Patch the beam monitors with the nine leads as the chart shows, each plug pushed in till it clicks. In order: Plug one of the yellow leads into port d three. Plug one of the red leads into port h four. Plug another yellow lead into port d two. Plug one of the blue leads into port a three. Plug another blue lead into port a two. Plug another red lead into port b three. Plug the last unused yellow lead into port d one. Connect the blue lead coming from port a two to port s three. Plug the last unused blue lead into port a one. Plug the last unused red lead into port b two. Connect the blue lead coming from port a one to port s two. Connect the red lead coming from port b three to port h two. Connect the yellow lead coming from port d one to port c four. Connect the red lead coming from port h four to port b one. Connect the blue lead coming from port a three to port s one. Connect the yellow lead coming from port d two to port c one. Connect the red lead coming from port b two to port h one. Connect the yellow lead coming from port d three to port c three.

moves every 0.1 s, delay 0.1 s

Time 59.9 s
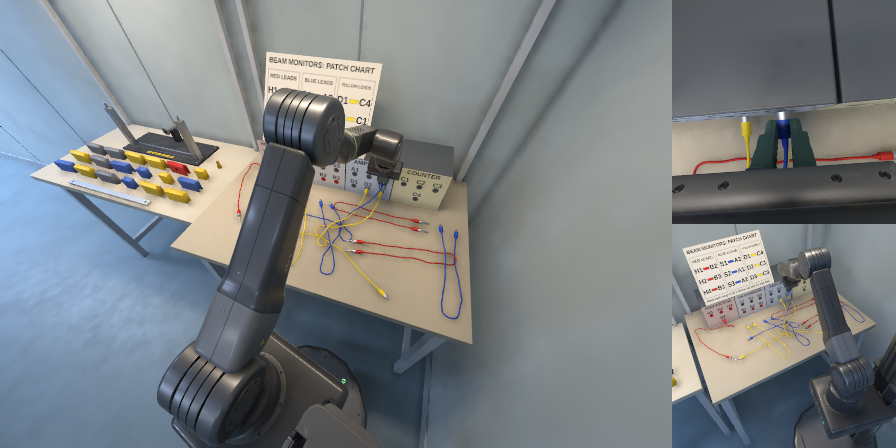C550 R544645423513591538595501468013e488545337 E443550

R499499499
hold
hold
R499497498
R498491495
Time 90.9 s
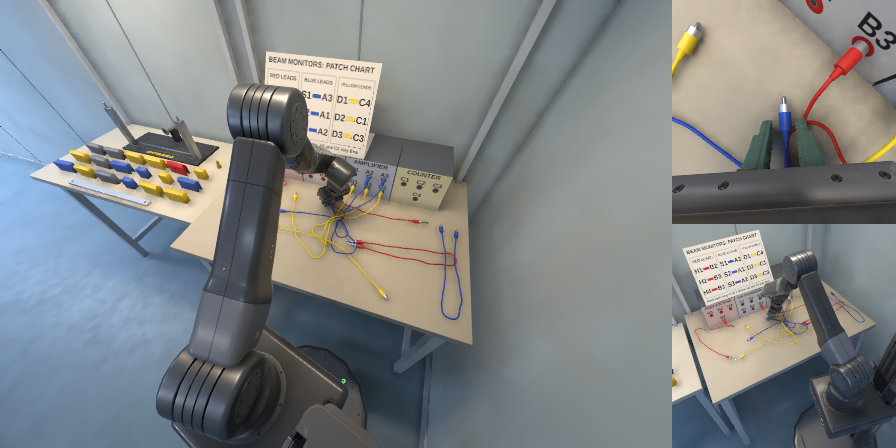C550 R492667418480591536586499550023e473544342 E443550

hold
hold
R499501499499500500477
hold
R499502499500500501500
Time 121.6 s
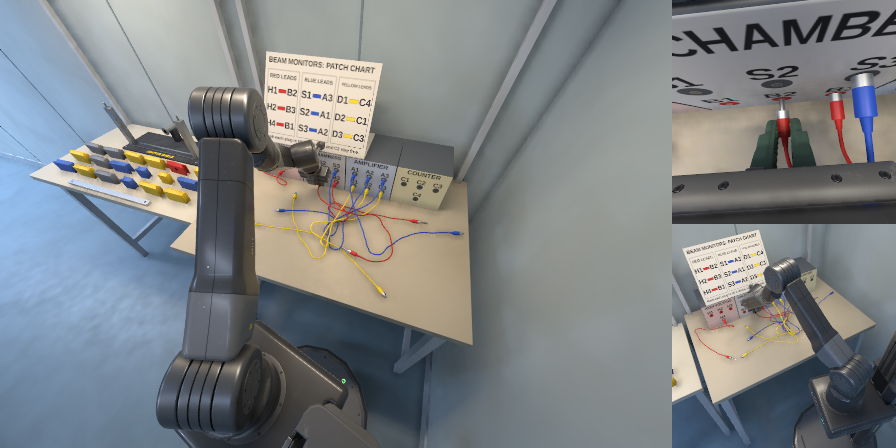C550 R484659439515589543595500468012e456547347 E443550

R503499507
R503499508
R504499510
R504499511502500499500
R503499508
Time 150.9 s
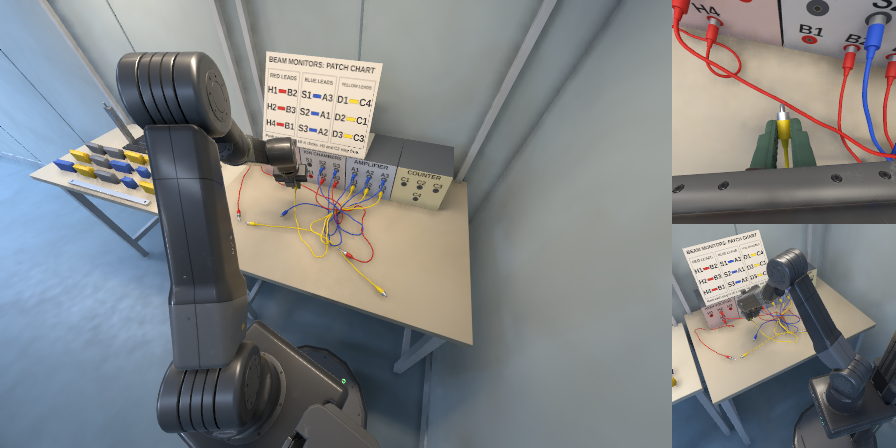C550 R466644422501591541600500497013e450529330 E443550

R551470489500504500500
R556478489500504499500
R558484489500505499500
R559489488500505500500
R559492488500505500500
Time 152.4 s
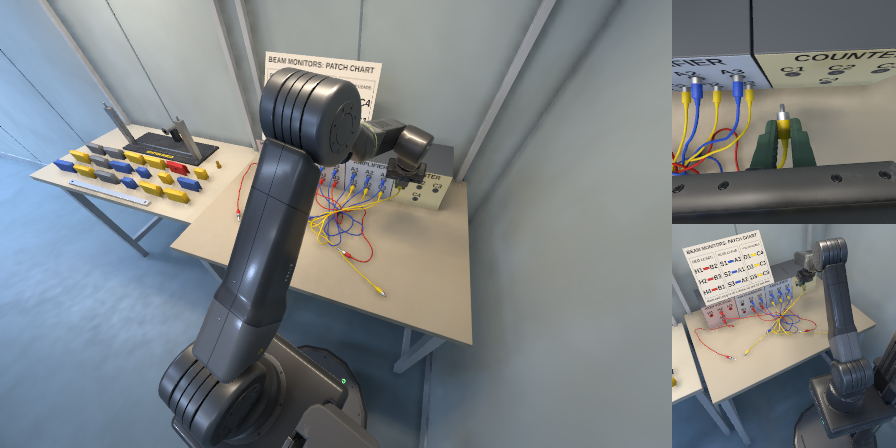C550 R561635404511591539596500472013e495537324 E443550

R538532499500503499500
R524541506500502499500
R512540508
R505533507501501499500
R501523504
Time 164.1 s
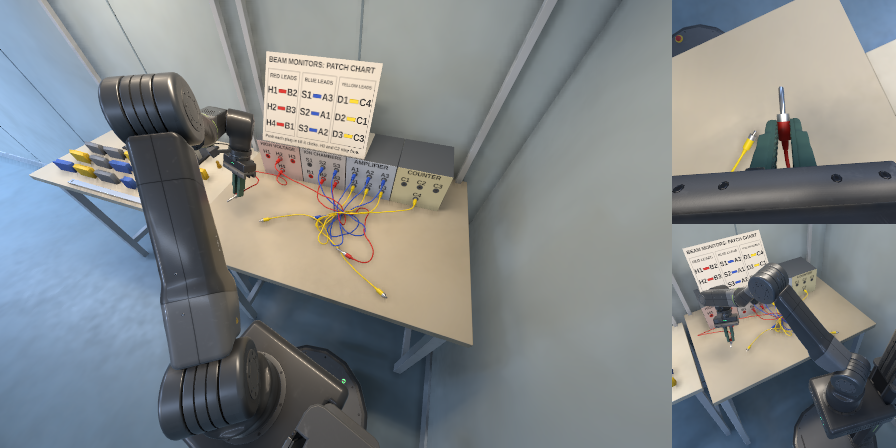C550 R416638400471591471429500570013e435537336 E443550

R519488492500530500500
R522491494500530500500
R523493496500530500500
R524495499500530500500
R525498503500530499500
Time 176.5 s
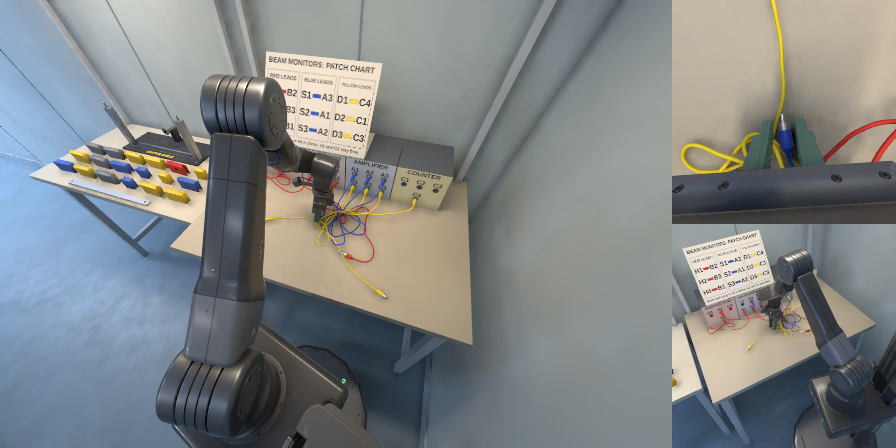C550 R481667398481598500503500600023e466541340 E443550

hold
hold
hold
R501495500
R502487500
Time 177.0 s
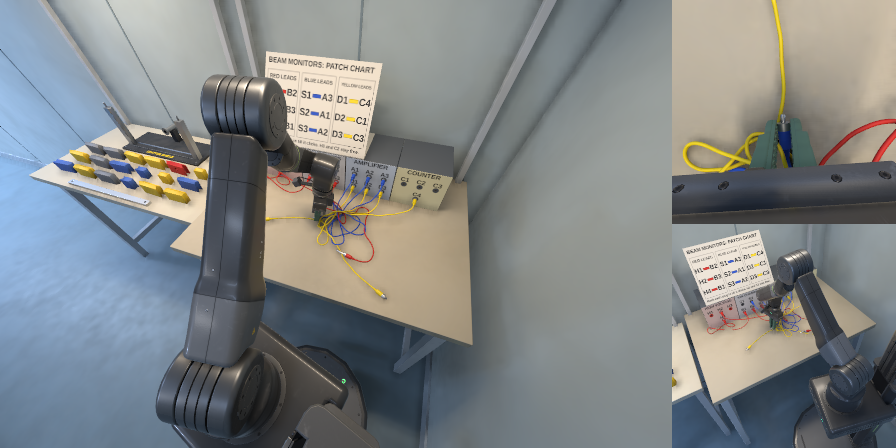C550 R481667398481598500503501600013e466541340 E443550

R503483499
R503483498
R502487499
hold
R500498499
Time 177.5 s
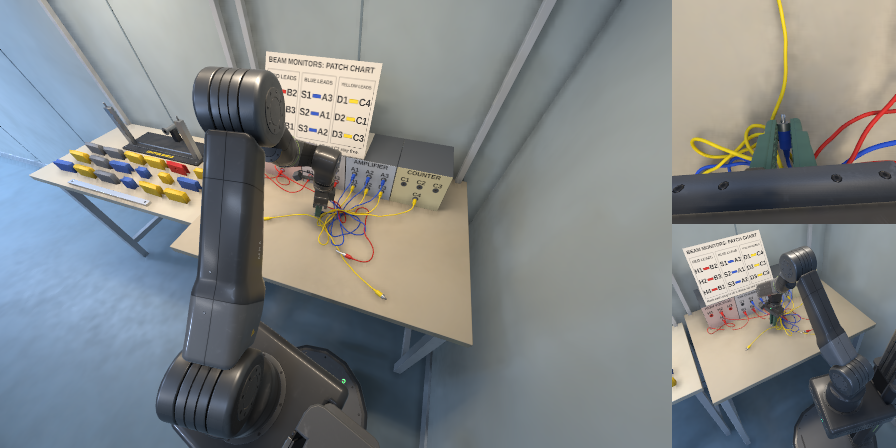C550 R483660398481598500503500600013e466537337 E443550

R500499499
hold
hold
hold
hold
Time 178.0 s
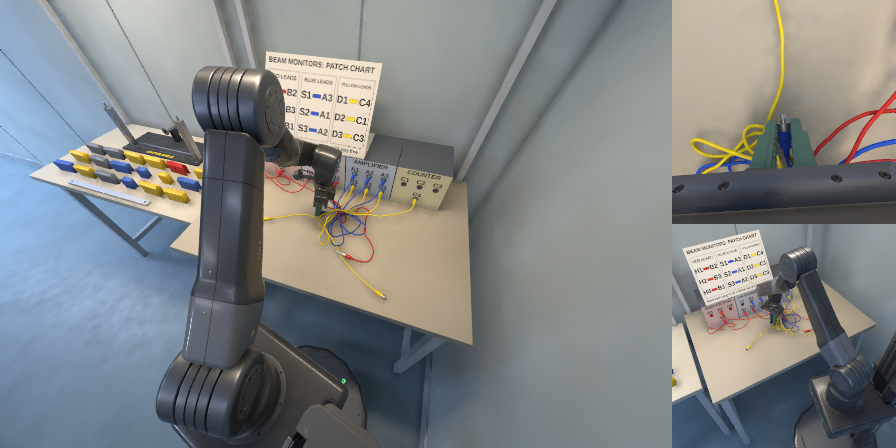C550 R483660398481598500503500600013e466537337 E443550

hold
hold
hold
hold
hold
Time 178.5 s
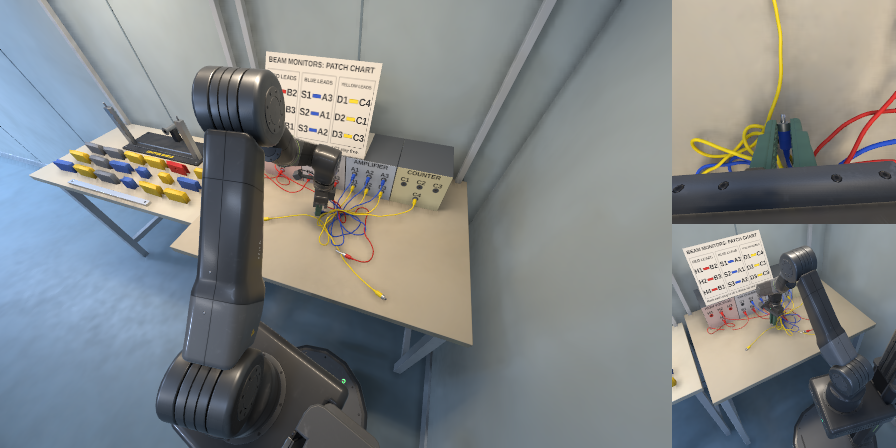C550 R483660398481598500503500600013e466537337 E443550

hold
hold
hold
R492498504501502500500
R484497508501503500500
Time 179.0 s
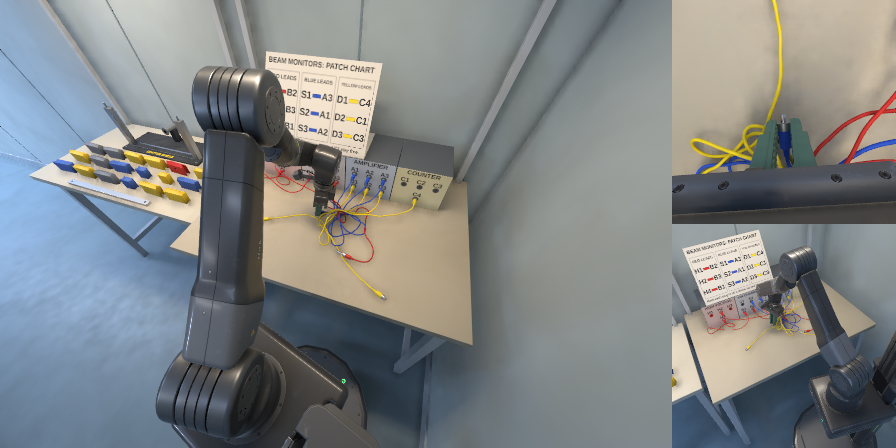C550 R482660398481598500503500600013e465537337 E443550

R475496513500505501500
R469496516500508503500
R467498518501510503500
R467499518501510503500
R467502517501510503500
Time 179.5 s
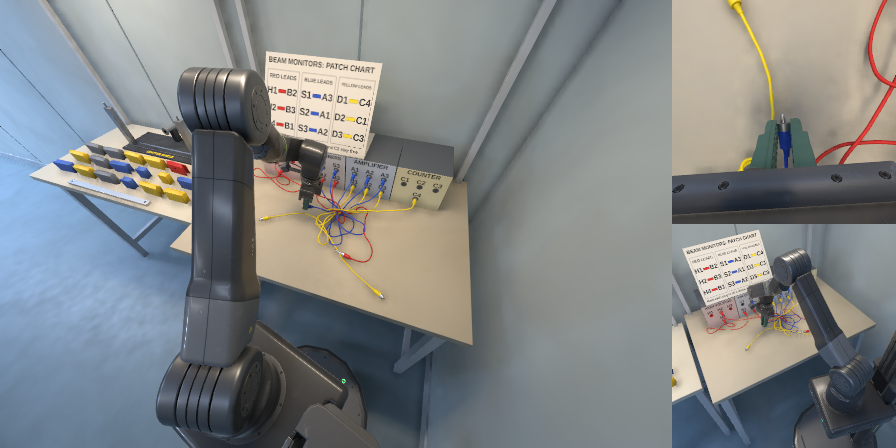C550 R467658407478598504517500599013e457539339 E443550

R470504516501509503500
R477508513501506502500
R487512509501503501500
R499514502
R509513497
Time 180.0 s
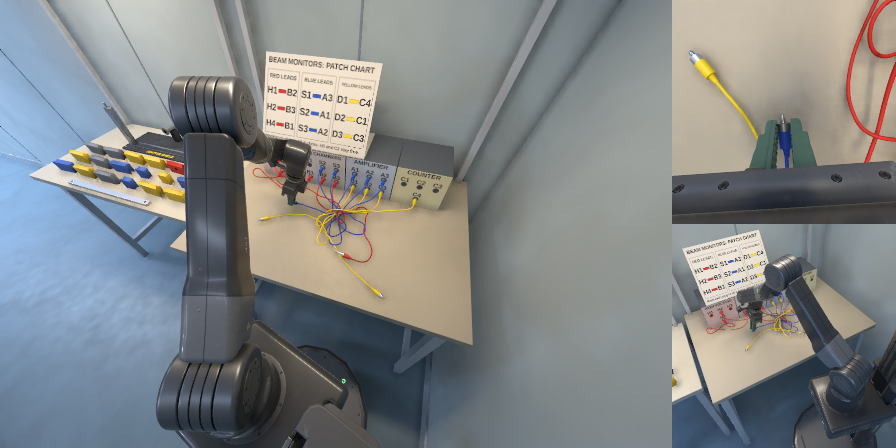C550 R456663414476597508528500596013e453543343 E443550

R510510495
R507507496500500500513
hold
R501500499
hold
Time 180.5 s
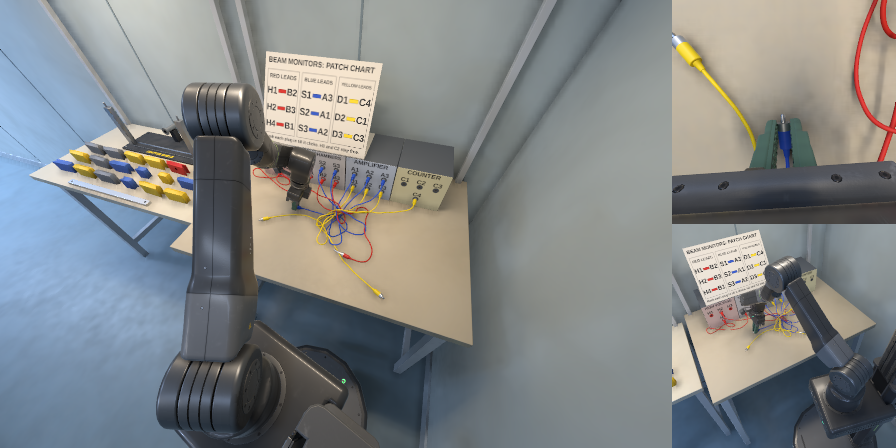C550 R459667413475597508528500596013e455545345 E443550

hold
hold
hold
hold
R501499499500500501500
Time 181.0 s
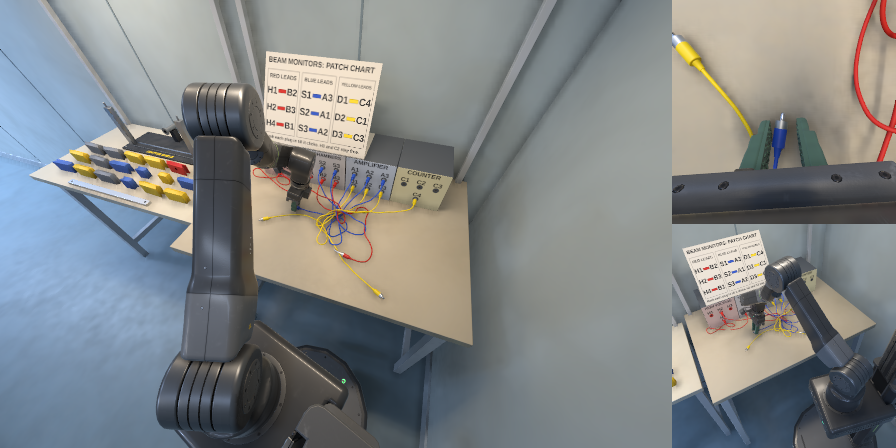C550 R459667413475597508528499596026e455545345 E443550

R502498498501500505500
R504498498503500509500
R506498498504500511500
R505499497503500510500
R503499498502500506500
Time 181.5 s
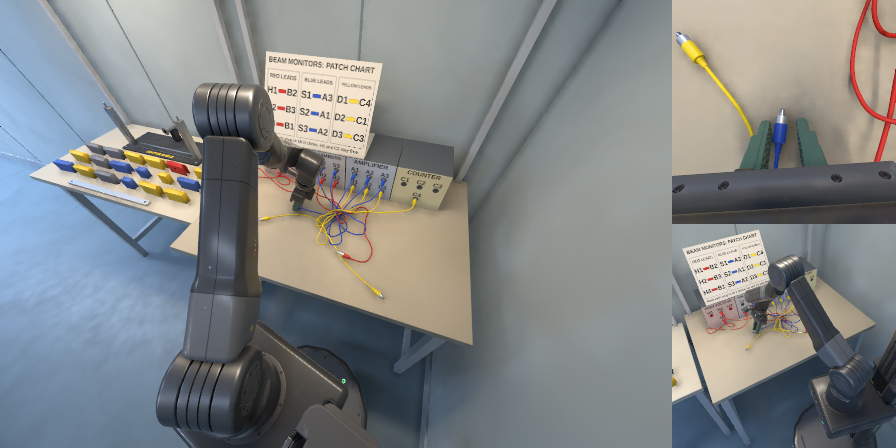C550 R461667413463592512529499596026e462545345 E443550

R501499499
hold
hold
hold
hold
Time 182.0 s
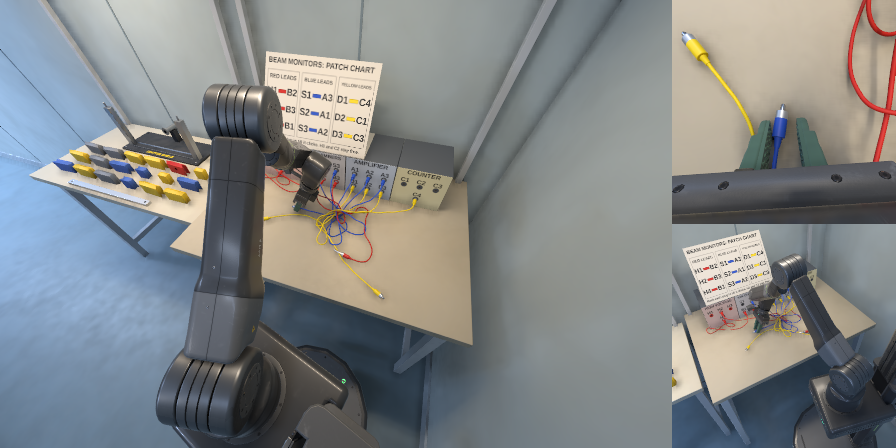C550 R461667412460591513529499596026e462545345 E443550

R499499498498504496500
R498500497497507492474
R496500497497508491500
R497501498497507491500
R499501498498504494500
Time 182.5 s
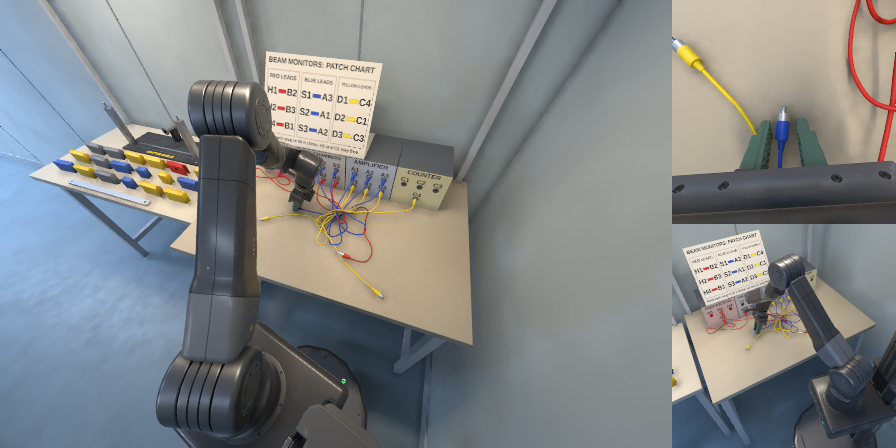C550 R460667412473596512539500592016e457543344 E443550

R500499498
R502492498
R504481498500502500500
R505468498500508501500
R506459498501515502500
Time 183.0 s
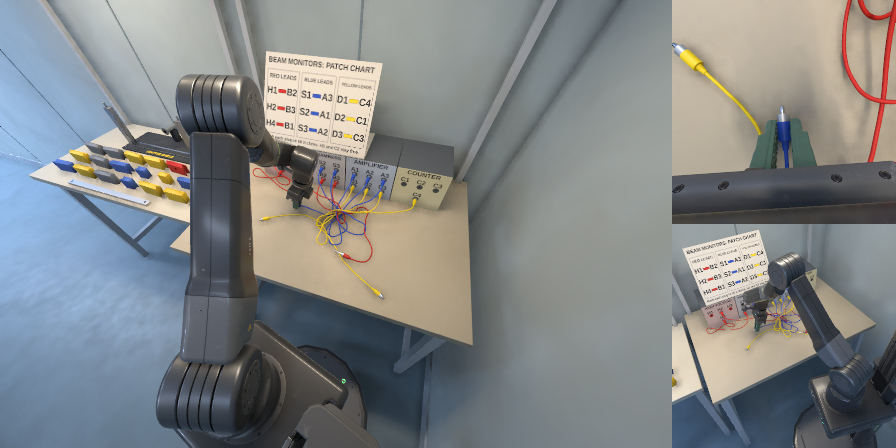C550 R462660411475596513545500589013e457539339 E443550

R505458500502522503500
R503460503502527503500
R502462506503529503500
R501464509503529503500
R500466515504529502500
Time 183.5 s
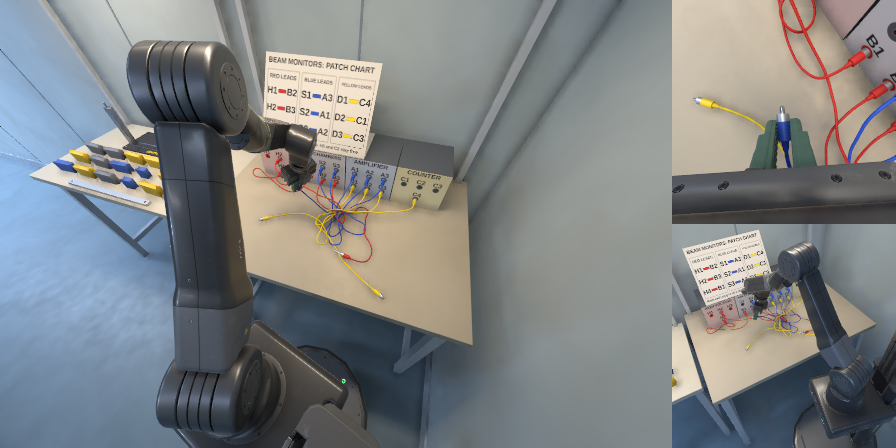C550 R464638414480594529582500557013e455526326 E443550

R500470521504529502500
R501478528504530502500
R503487534504530501500
R506495536505530500500
R509500535505529500500
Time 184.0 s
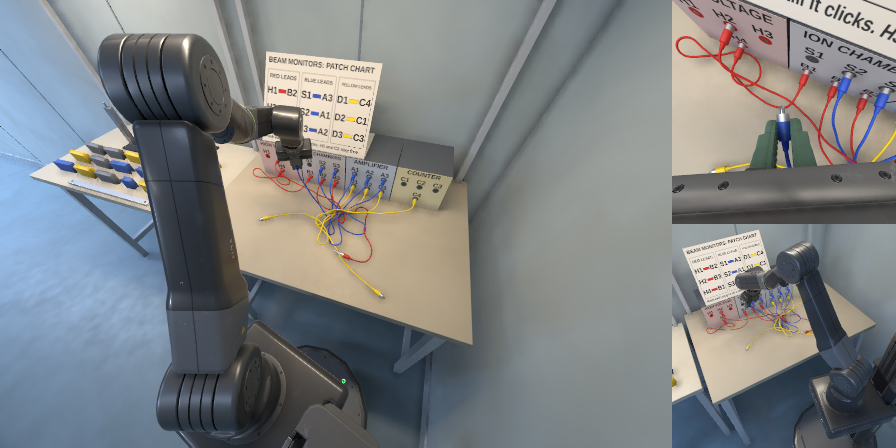C550 R465629430498591542600500505013e451528327 E443550

R510510530505528500500
R510522524504525499500
R507529516503516499500
R505530509502508500500
R503524504501503500500
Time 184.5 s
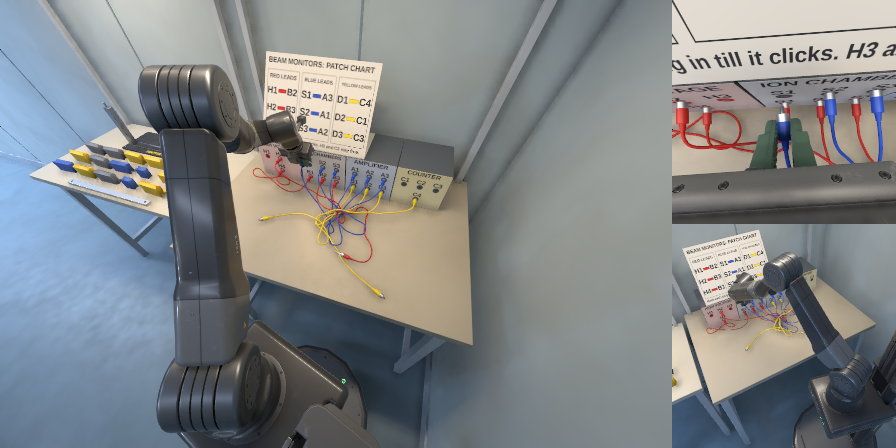C550 R470640442515588545595500468013e448539339 E443550

R502516501
R501507499
hold
hold
R500499499
R500500501
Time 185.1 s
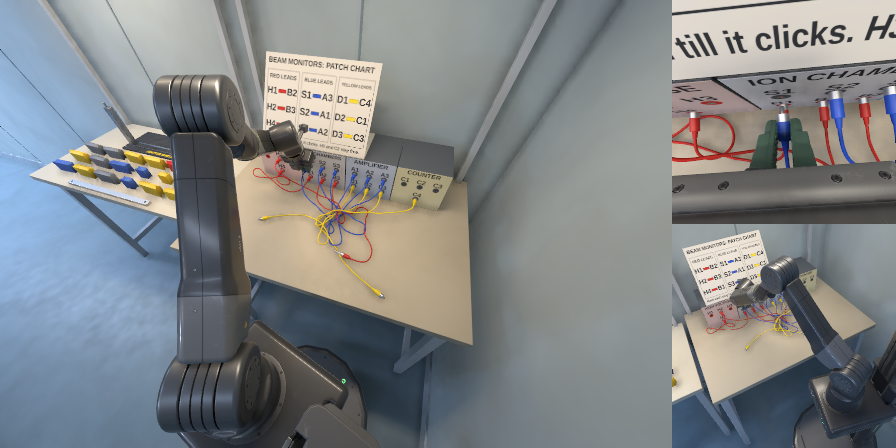C550 R470645443515588545595500468013e448541342 E443550

R501500503501500500500
R502500504
R502499504
R502498504
R502498505
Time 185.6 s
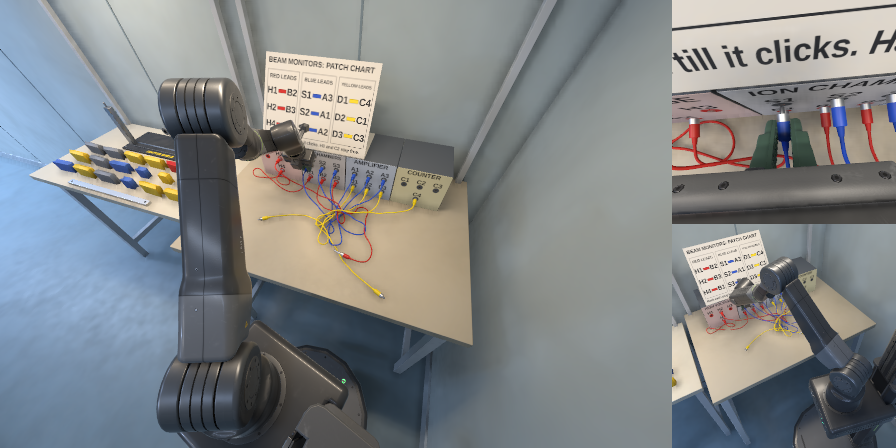C550 R471645445515588545595500468013e449543343 E443550

R502499506
R502499506
R503499507
R503499509
R503499509502500499500
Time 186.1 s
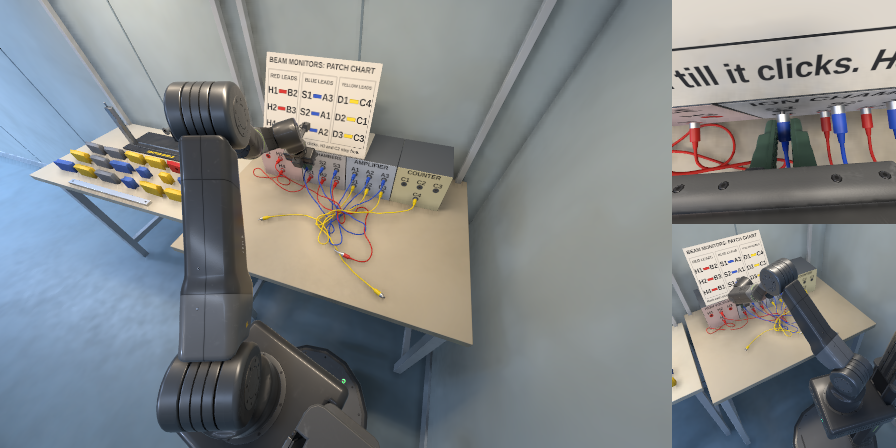C550 R472645448515588544595500468013e449545345 E443550

hold
hold
R501499502
R500499499501500500517
R500499498
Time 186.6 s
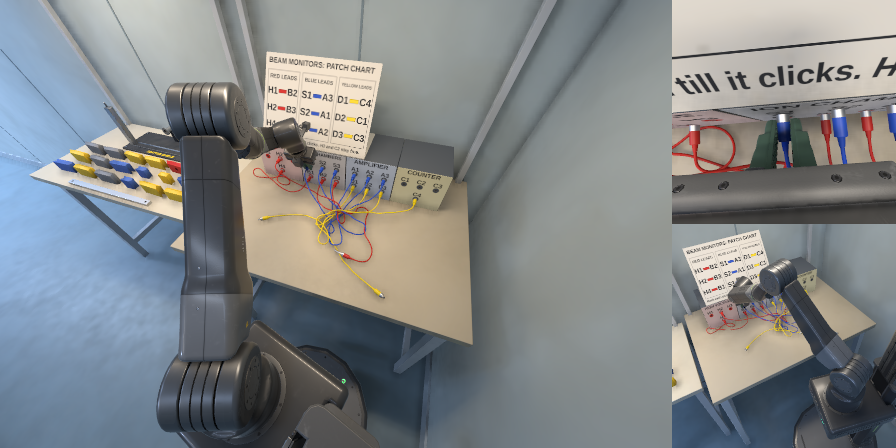C550 R472645448515588544595500468013e449544345 E443550

hold
hold
hold
hold
R499497498
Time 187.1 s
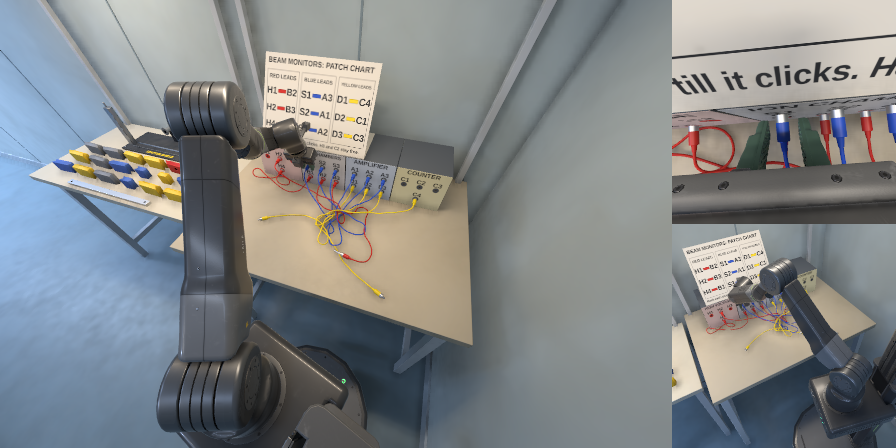C550 R472645447515588545595500468030e449544344 E443550

R498492495
R496486489
R492479481500496500500
R489476476500490500500
R486485475499482500500
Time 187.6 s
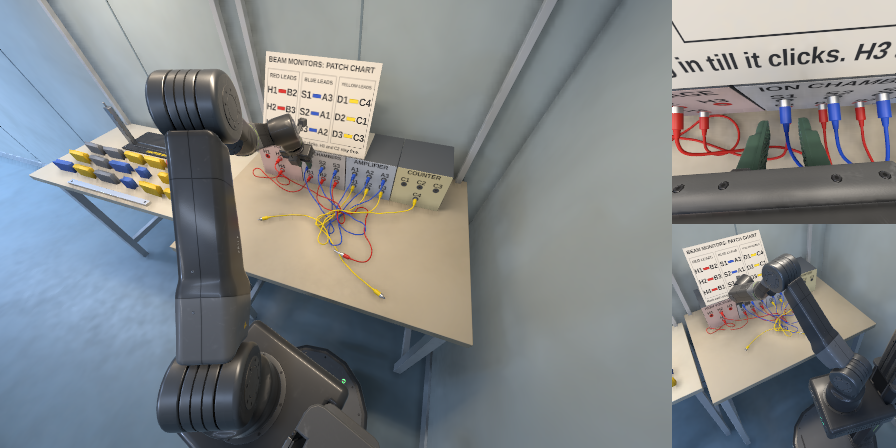C550 R468637440512588546597500475030e448536336 E443550

R484497477499475500500
R484504480499472500500
R484505481498471500500
R483507481498470500500
R483507480499470500500
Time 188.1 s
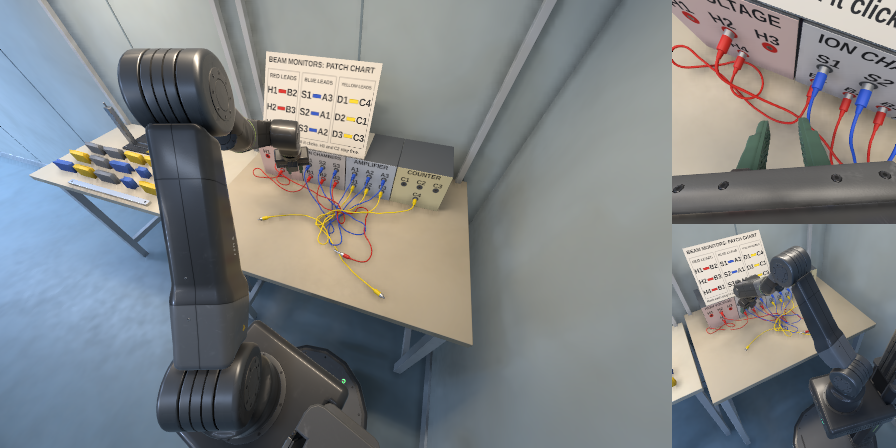C550 R459639430489589544597500526030e451530331 E443550

R484506480499471500500
R485506480498471499500
R485507480498470499500
R484507479499470500500
R485507479499471500500
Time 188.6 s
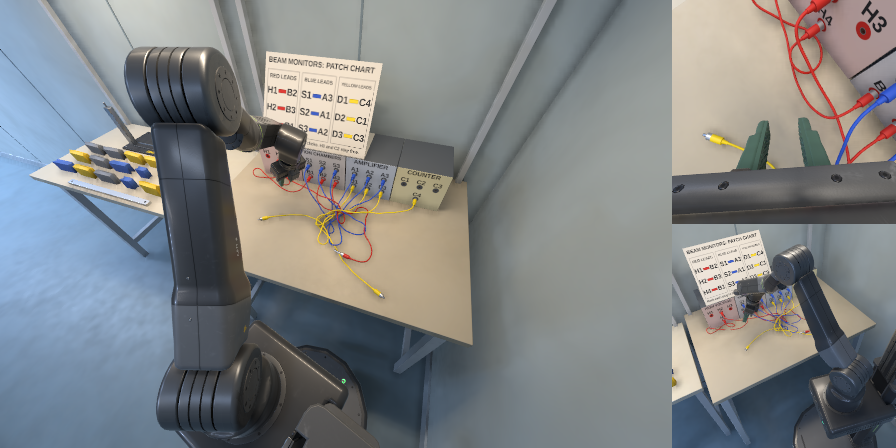C550 R450643419468590530568500573030e453530331 E443550

R486507478499471499500
R486507479499470499500
R486508478499470499500
R487508479500471499500
R487508479500471498500
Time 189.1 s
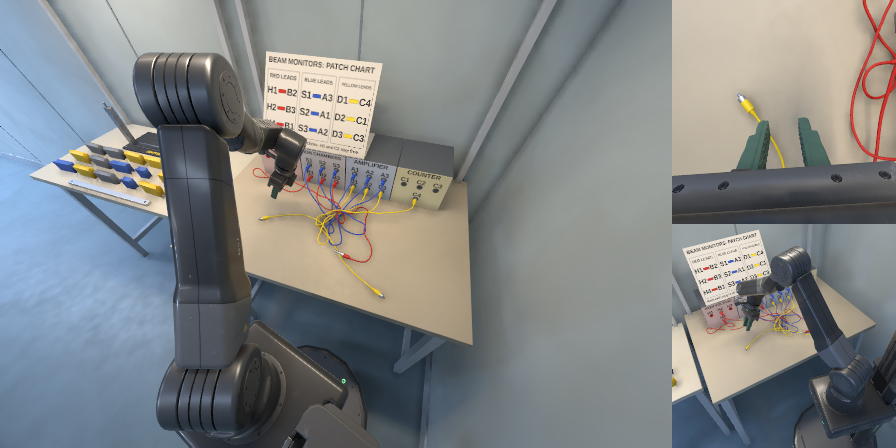C550 R443647408459591508519500598030e452533333 E443550

R487509481500472498500
R488511483500475499500
R490513487499479499500
R491514490500484499500
R493514494500491500500
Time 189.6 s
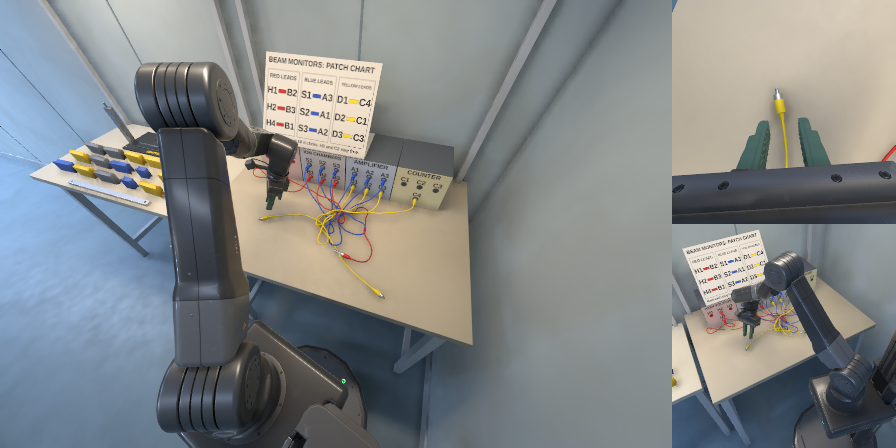C550 R437654400462592491475500597030e448537337 E443550

R496511496500496500500
R498505498
R499501498
hold
hold
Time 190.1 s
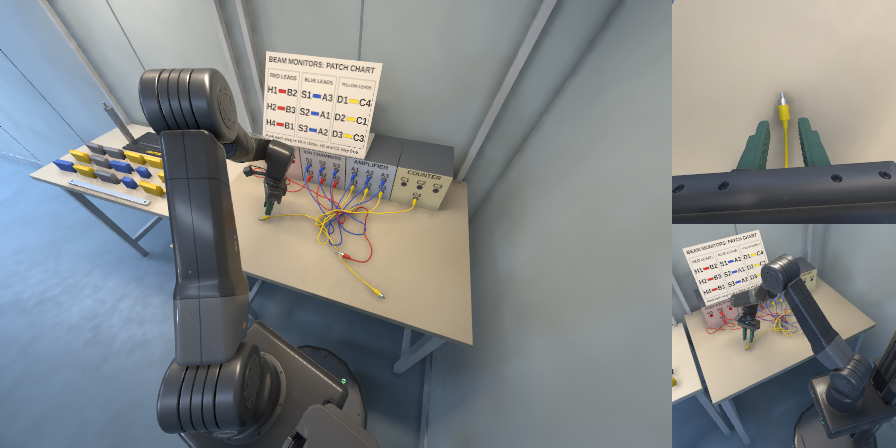C550 R436657399463592489472500596030e447538339 E443550

R498504498500499500496
R496509497500499501500
R495514496
R494515496500499501500
R494514496
R495512497
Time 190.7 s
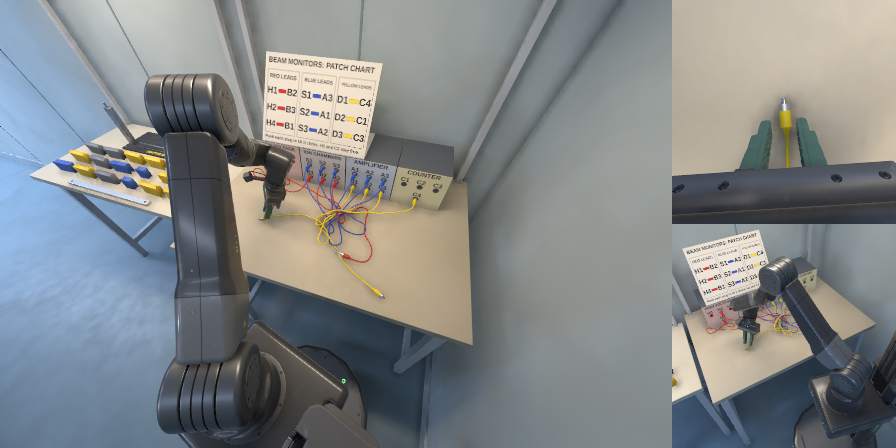C550 R433664398461592488470500595026e445542342 E443550

R497508498
R498504498500500500474
R499502498
hold
hold
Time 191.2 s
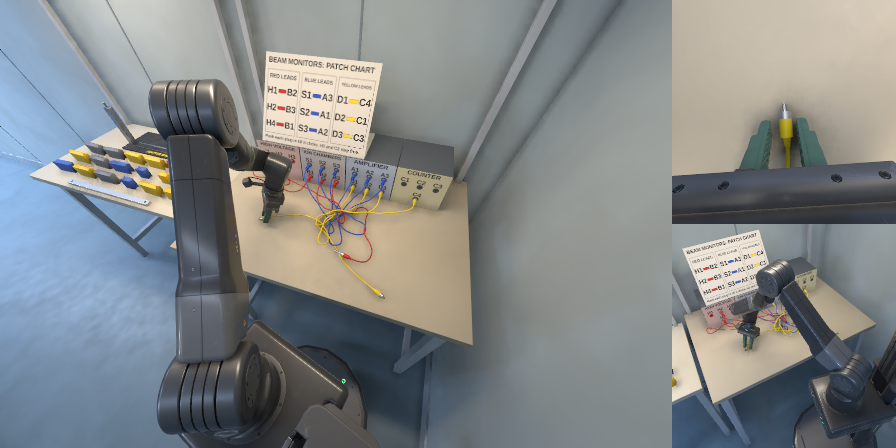C550 R432667398462592488470500595013e445543343 E443550

hold
hold
R501498499
R503491500
R507482501500501500500
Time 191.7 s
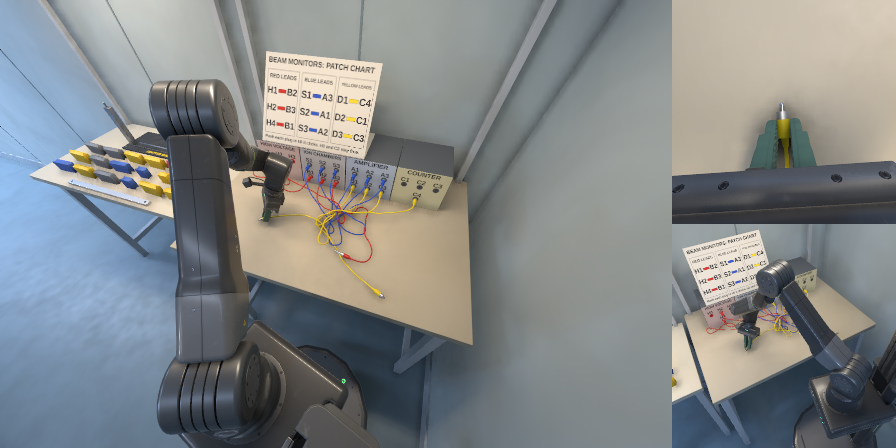C550 R432666398461591488470500595013e445543343 E443550

R513468502500503500500
R520457503500506500500
R527454503500512500500
R532457503500519500500
R536464503500523500500
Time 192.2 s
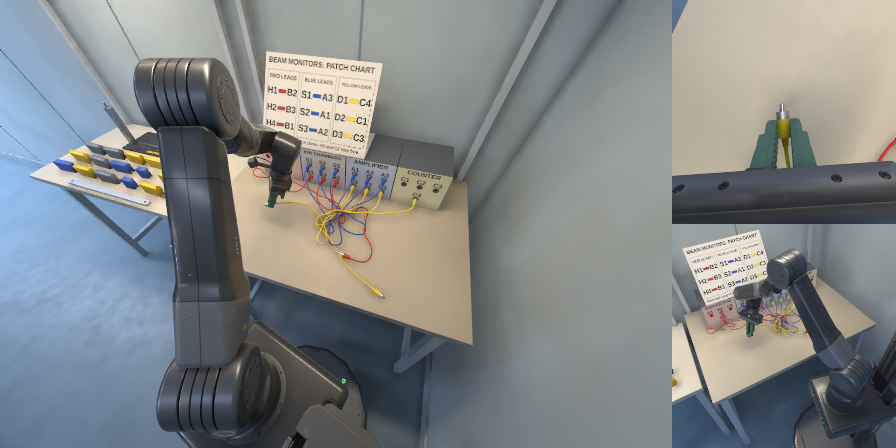C550 R444645400460591495489500599013e452531332 E443550

R540471503500524500500
R544478503500525500500
R547482503500526500500
R549486503500526500500
R549489503500525500500
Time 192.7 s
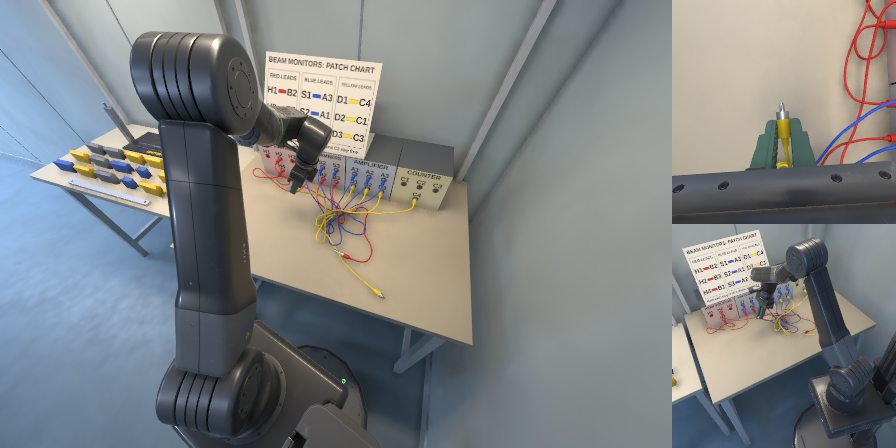C550 R469633402462591514536500593013e463525323 E443550

R550492503500525499500
R550493503501526499500
R550494503501526500500
R551494502500525500500
R552495502500525499500
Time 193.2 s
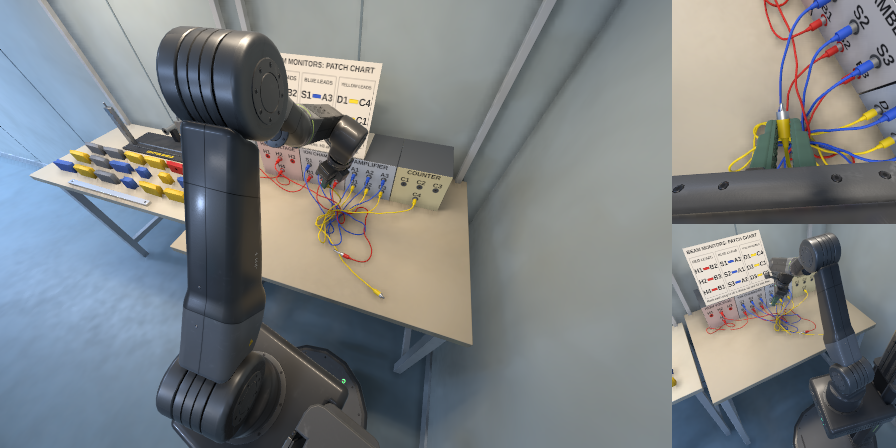C550 R497630404473591531576501565013e472524319 E443550

R551496502500526499500
R551497502500526500500
R551498502500525500500
R552498502500525499500
R551497502500526499500
